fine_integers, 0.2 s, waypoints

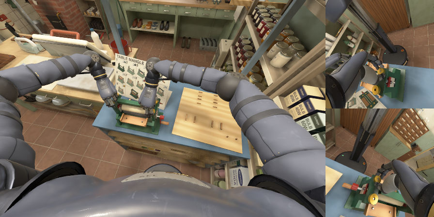R 428 77 220, 1 -1 -100, -96 27 -1, 16, tips 14 32 124, 25 63 125, 6 61 124, -10 40 61, -21 39 55. L 462 307 221, 0 -1 -100, 87 50 0, 15, tips 16 -33 124, 24 -62 125, 6 -65 125, -10 -40 61, -21 -39 55. Base. Camera 120 4 747, 52 3 -85, 6 -100 0
42785,7737,21978,-19014,24989,-132,1567,1442,3168,12404,2456,6340,12519,561,6130,12420,-956,3977,6078,-2073,3942,5481,46169,30662,22129,15698,27120,-87,1543,1565,-3280,12387,2400,-6169,12530,564,-6478,12474,-956,-4012,6069,-2059,-3934,5476,0,0,0

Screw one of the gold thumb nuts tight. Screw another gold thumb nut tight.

42711,7653,21961,-12645,28715,-22,78,1942,6168,11104,2156,4740,11919,561,4830,11820,-960,3994,5848,-2066,3941,5328,46094,30580,22109,21640,22752,-5,46,1765,-6080,11187,2100,-4669,12030,564,-5178,11974,-962,-4034,5837,-2065,-3972,5322,1,0,-3
